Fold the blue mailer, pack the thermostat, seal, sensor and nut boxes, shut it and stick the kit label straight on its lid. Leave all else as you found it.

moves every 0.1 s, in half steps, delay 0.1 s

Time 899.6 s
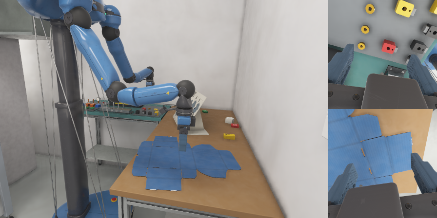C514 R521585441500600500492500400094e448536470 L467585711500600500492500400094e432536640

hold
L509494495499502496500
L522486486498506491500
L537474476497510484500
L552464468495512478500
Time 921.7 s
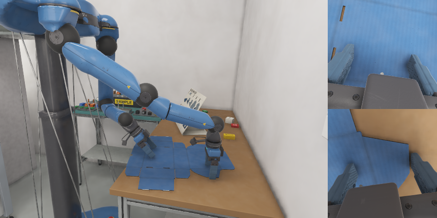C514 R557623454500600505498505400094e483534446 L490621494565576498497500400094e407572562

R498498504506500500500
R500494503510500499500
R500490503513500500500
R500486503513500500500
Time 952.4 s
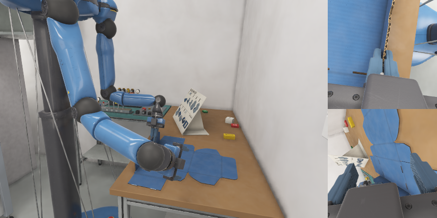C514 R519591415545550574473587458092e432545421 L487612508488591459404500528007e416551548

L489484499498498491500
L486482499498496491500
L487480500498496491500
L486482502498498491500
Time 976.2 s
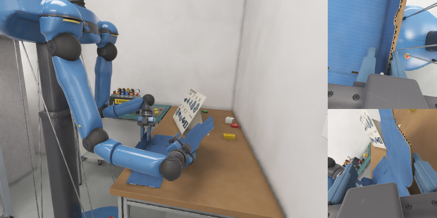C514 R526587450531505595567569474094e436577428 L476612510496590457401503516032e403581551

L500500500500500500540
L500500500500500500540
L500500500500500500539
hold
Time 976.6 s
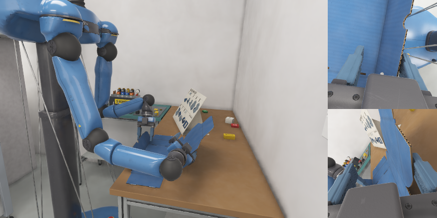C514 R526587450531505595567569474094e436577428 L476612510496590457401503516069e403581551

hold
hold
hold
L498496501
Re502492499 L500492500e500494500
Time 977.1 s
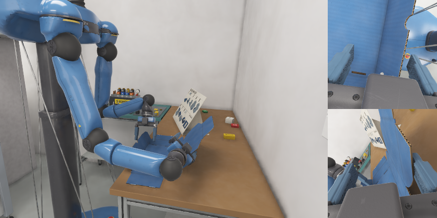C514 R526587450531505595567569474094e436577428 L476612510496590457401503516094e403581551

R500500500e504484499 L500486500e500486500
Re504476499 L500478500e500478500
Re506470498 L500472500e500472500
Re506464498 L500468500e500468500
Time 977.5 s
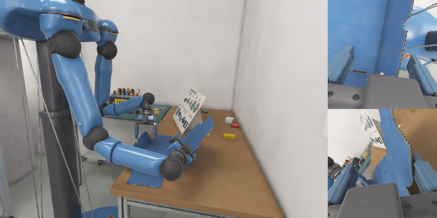C514 R526587450531505595567569475094e436573427 L476609510496590457401503516094e403578551

R500502500e507460496 L500466500e500464500
Re510458497 L498462501e500462500
Re512456495 L497460500e500460500
Re512456495 L499462498e500462500
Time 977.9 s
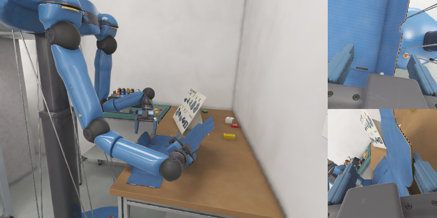C514 R527588450531505595567569475094e438565427 L476601510496590457401503516094e403570551

R498500501e512458495 L500464500e502464499
Re513460494 L500468500e502466499
R500498500e513466494 L500472500e502472499
Re510474497 L500478500e502478499
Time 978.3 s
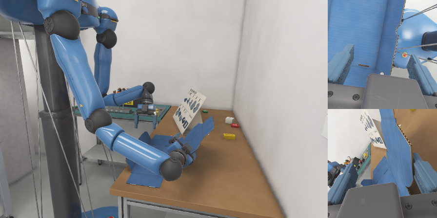C514 R526588450531505595567569475094e441555425 L476593510496590457401503516094e403562551

R500498500 L500484500
Re504490499
L500496500
hold
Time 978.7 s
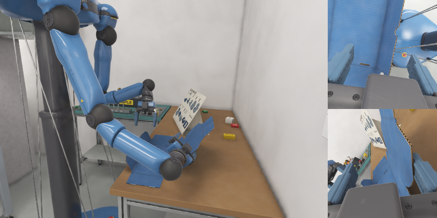C514 R526587450531505595567569475094e442551425 L476590510496590457401503516094e403559551

hold
hold
L510506515
L525514532501500502500
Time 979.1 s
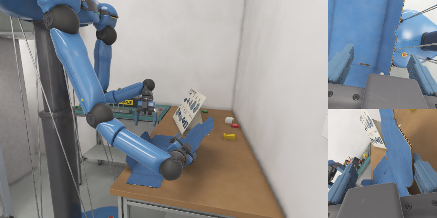C514 R526587450531505595567569474094e442551425 L476590510496590457401503516094e403558551

L542522546501502502500
L554528556501502502500
L552532566
L549532572501502502500
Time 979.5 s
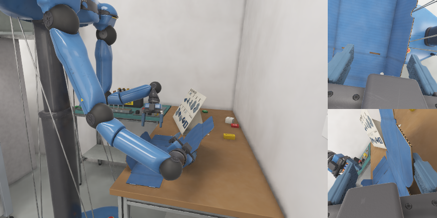C514 R526587450531505595567569474094e442551425 L486595521495590458401502517094e410559549

L551532572501502502500
L553532571503502503500
L546540563
R500500500 L540550555
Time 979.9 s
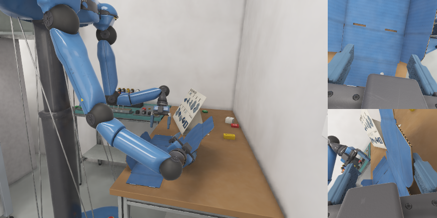C514 R526587450531505595567569474094e442551425 L497603537492590458402500519094e422559549

L531566545
L523574533
L513560521
L505538512
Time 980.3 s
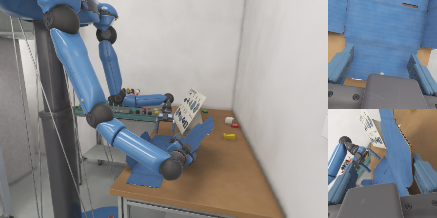C514 R526587450531505595567569474094e442551425 L503617545491590458402499519094e430558551

L501522504
L500514500
L499510498
L500506500
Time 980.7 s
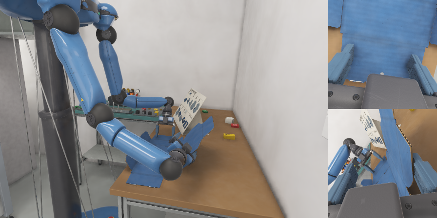C514 R526587450531505595567569474094e442551425 L504622546492591458402500519094e431558552

hold
hold
R496498501499498496500
R490494503498498491500
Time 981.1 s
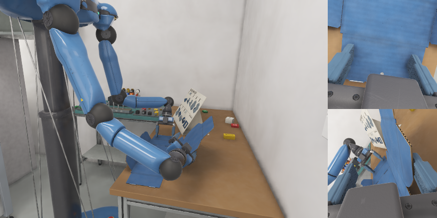C514 R526587450531505595568569475094e442551425 L504622546492591459402500519094e432558552

R481492506495496485500
R476492505494494481500
R473492505493494480500
R471492504493496480500
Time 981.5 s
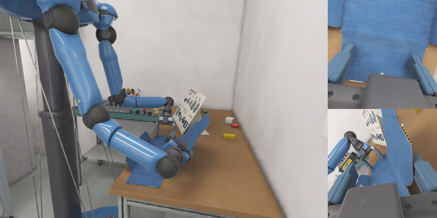C514 R522586451528505596576559475094e439553426 L504622546492591459402500519094e432558552

R470492502493496480500
R470492502493494480500
R473494502493494480500
R474496504493496482500
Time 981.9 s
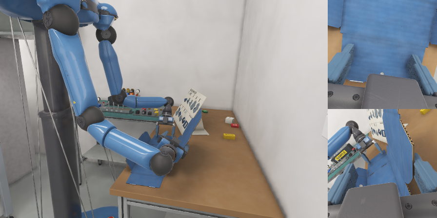C514 R515584451525507597586545474094e433555428 L504622546492591459402500519094e432558552

R473498505490496482500
R471500506490494482500
R473500505490494482500
R473502505489496481500
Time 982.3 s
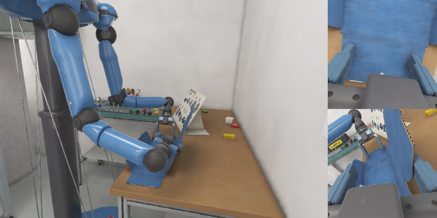C514 R508584452523510597592530475094e427557431 L504622546492591459402500519094e432558552

R473502505489496481500
R472500508490496482500
R471500509490496482500
R468498509490496482500
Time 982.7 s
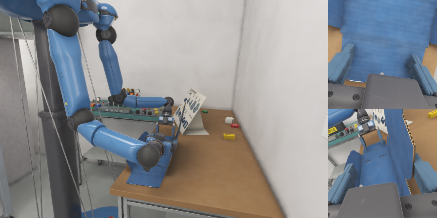C514 R502584454522515596596514475094e421558433 L504622546492591459402500519094e432558552

R461496513485496486500
R453494516481496493500
R449494520480496496500
R446494520479496497500
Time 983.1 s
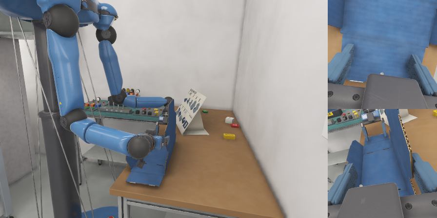C514 R493583456522525594597503477094e412559438 L504622546492591459402500519094e431558552

R446502520477496498500
R449512517479498500500
R449518515480500504500
R449522512480500504500
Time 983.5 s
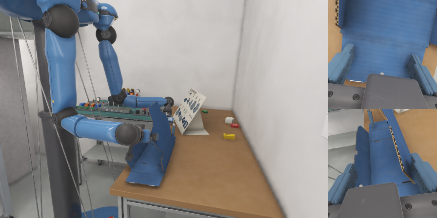C514 R481584460521541589598498478094e400559445 L504622546492591459402500519094e432558552

R454526508480498504500
R458530507478498505500
R460532508477500504500
R458536510477500504500
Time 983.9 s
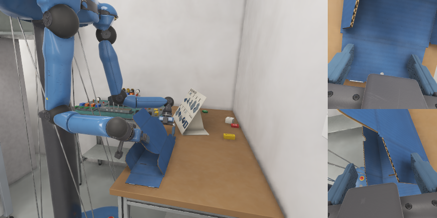C514 R471590462519556581598498479094e390557450 L504622546492591459402500519094e432558552

R459540511480500504500
R462546511480500504500
R467552510478500505500
R471556509478500505500
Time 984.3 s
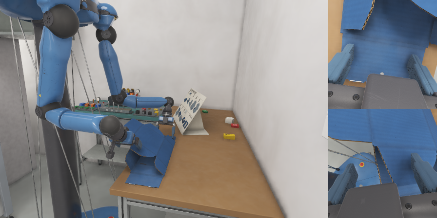C514 R462600464517569571598497479094e379554453 L504622546492591459402500519094e432558552

R477562507480500504500
R483566504481500506500
R485556505485500505500
R488540505490500503500
